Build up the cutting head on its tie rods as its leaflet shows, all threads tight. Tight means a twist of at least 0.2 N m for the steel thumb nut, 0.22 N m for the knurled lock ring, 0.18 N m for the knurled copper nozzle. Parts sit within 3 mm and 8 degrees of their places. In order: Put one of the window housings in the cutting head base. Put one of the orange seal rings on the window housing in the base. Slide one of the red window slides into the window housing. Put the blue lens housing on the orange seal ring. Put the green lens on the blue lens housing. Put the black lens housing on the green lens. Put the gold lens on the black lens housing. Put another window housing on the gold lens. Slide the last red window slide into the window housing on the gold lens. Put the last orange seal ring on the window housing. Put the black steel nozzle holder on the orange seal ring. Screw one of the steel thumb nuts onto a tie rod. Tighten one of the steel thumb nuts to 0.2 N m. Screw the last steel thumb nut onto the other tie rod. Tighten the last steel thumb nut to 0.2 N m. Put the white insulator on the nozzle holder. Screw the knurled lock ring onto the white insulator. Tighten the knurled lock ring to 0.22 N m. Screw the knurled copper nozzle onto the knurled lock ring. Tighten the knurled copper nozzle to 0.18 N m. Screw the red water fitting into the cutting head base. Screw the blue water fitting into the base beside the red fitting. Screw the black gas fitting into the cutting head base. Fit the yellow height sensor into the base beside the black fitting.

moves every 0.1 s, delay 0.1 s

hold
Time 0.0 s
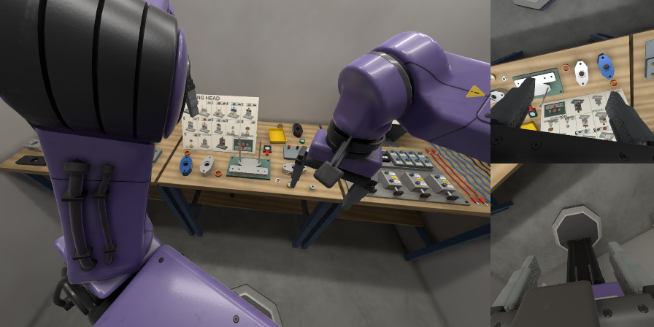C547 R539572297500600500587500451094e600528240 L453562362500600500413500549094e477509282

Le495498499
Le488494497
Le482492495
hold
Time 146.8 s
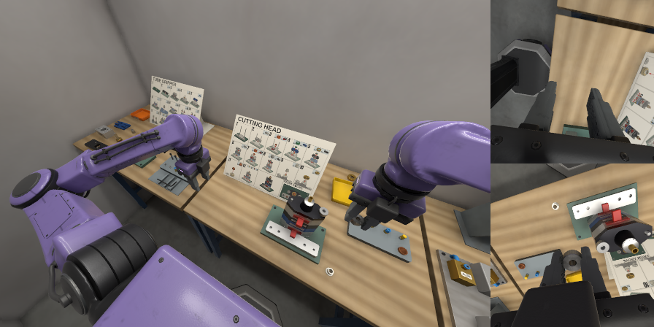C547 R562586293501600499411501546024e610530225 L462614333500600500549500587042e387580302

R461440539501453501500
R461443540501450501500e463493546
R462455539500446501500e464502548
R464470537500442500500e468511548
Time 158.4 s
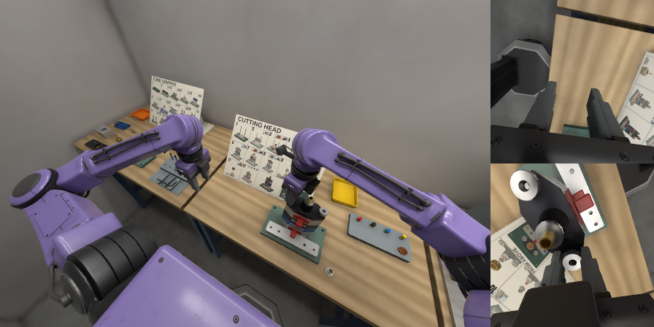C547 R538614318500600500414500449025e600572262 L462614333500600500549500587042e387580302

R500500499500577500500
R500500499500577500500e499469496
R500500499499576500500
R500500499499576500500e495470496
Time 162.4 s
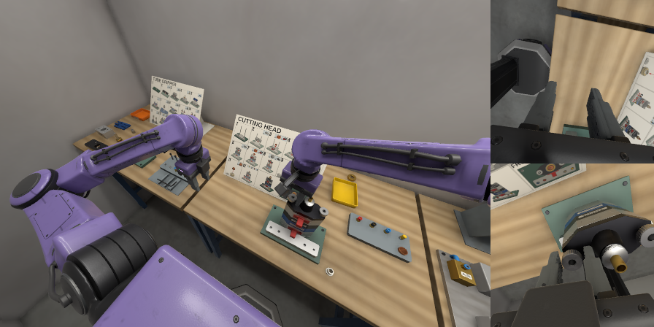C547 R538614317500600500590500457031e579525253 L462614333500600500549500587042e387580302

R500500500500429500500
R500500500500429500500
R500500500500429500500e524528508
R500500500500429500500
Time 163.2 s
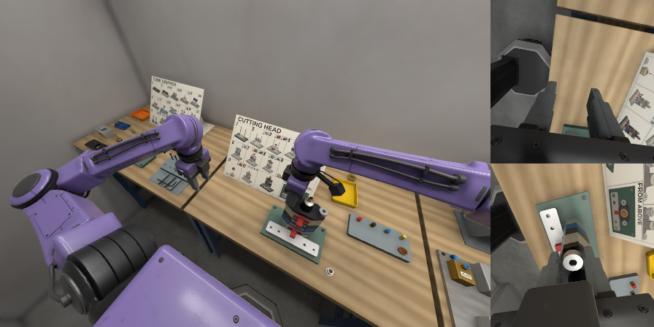C547 R538614317500600500535500594031e595543258 L462614333500600500549500587042e387581302

R500501500500429500500e512530506
R500500500500429500500
R500500500500429500500e509531506
R500500500500429500500
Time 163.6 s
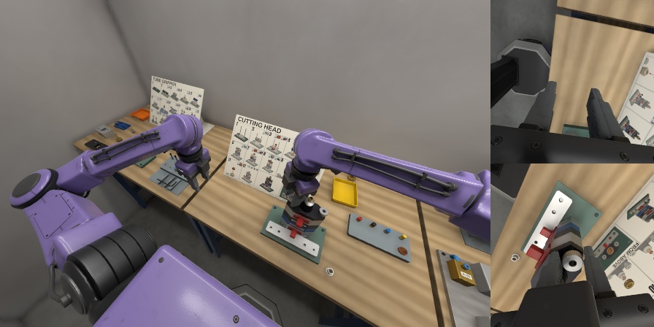C547 R538614318500600500454500589031e598552260 L462614333500600500549500587042e387580302

R500500499500429500500e506531505
R500500500501429500500
R500500500501428500500e504532504
R500500500500428500500
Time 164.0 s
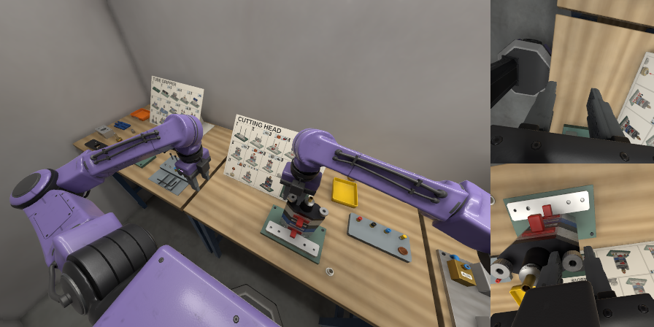C547 R538614318500600500403500525031e600562261 L462614333500600500549500587042e387580302

R500500499500429500500e500530504
R500501500500429500500
R500500500500429500500e497530502
R500500500500429500500
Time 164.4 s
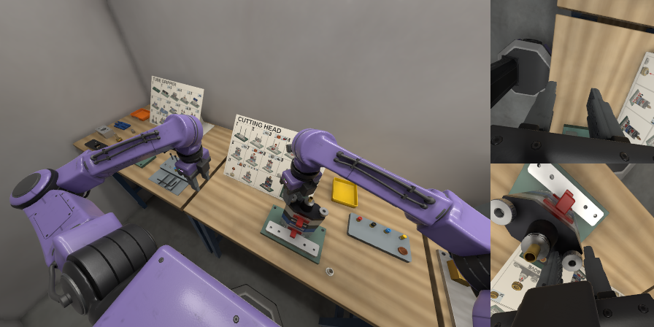C547 R538614318500600500416500445031e600572262 L462614333500600500549500587042e387580302

R500500500500429500500e493530504
R500501500500429500500
R500501500500432500500
R500500500500452500500
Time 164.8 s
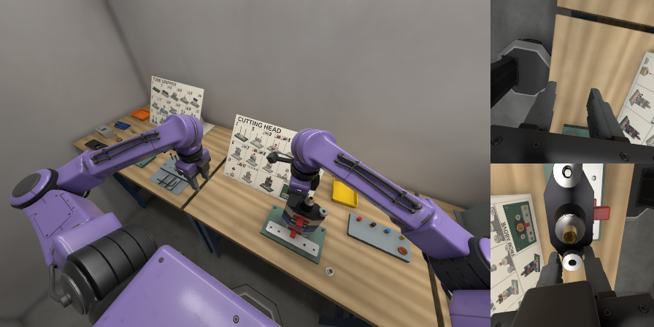C547 R538614318500600500484500401031e598582263 L462614333500600500549500587042e387580302

R500500500500474500500
hold
R500500499500499500481
hold
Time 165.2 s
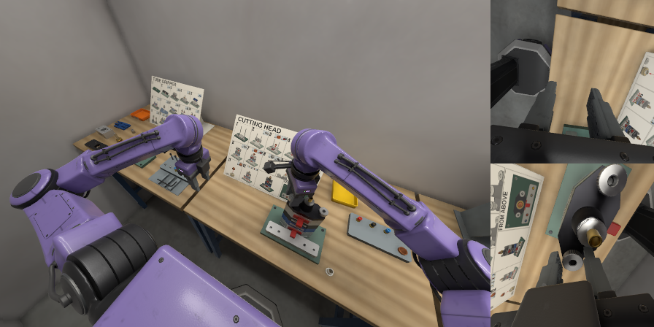C547 R538614318500600500507500400026e597584263 L462614333500600500549500587042e387580302

hold
hold
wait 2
R500500500500525500500e501495500
R500500500500549500500
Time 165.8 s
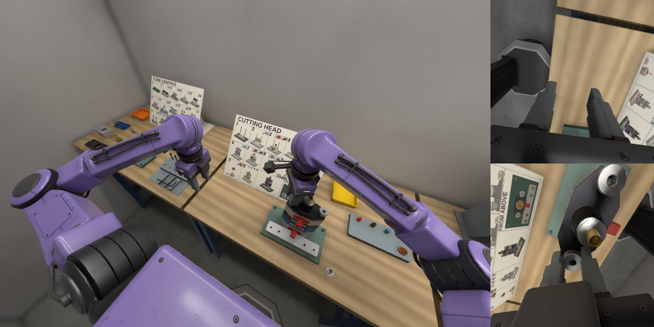C547 R538614317500600500506500400025e597584263 L462614333500600500549500587042e387580302

R500500500500570500500
R500500499500575500500e508469497
R500500499500576500500
R500500499500576499500e505470496
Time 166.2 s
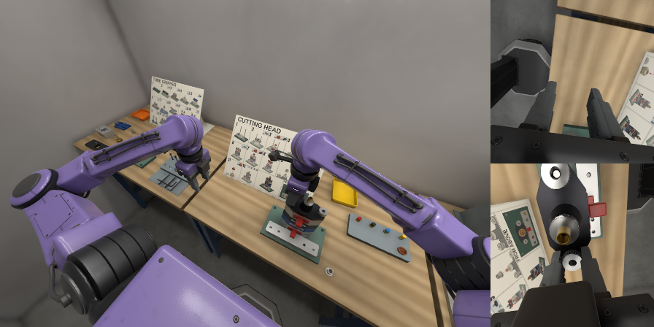C547 R538615318500600500435500424025e600575263 L462615333500600500549500587042e387581302

R500500499499576500500
R500500499499576500500e500470497
R500500499499576500500
R500500499499576500500e497470496
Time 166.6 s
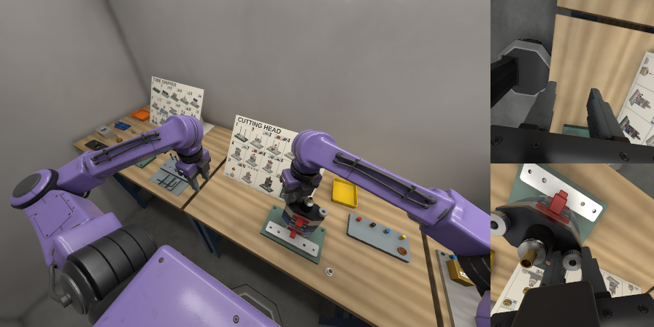C547 R538615318500600500400500502025e600564261 L462615333500600500549500587042e387581302

R500500499499577500500
R500500499499577500500e494470496
R499500499499576500500
R499500499500576500500e492471495
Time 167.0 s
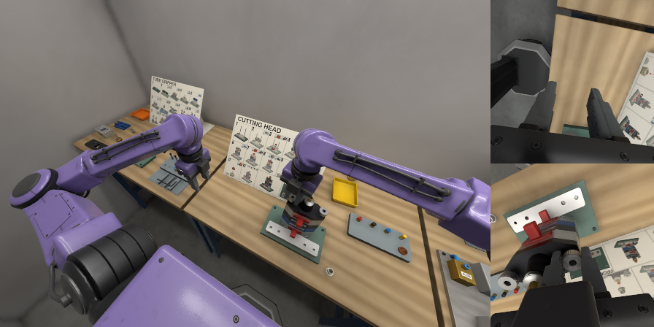C547 R538614318500600500439500579025e599553260 L462614333500600500549500587042e387580302

R499500499499576500500
R499500499499576500500e487470495
R499500499499576500500
R499500500499576500500e483471494
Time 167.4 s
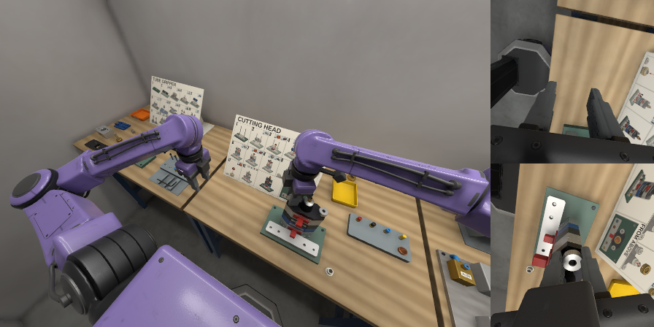C547 R538615318499600500523500597025e595543258 L462614333500600500549500587042e387580302

R499500500499576499500
R499500500499576500500e479473494
R500500500500576500500
R500500500500576500500e475473492
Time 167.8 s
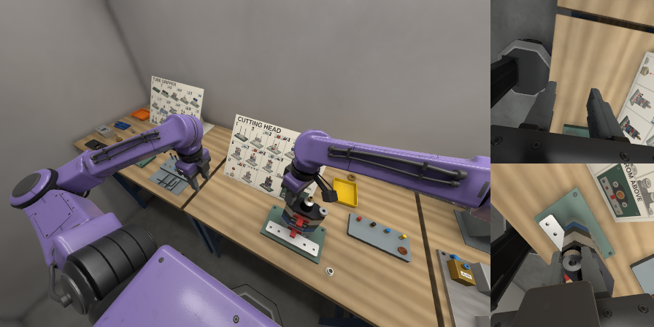C547 R538614318500600500590500543025e588533255 L462614333500600500549500587042e387580302

R500500500500576500500
R500500500500576499500e470475492
R500500500500576499500
R500500500500576499500
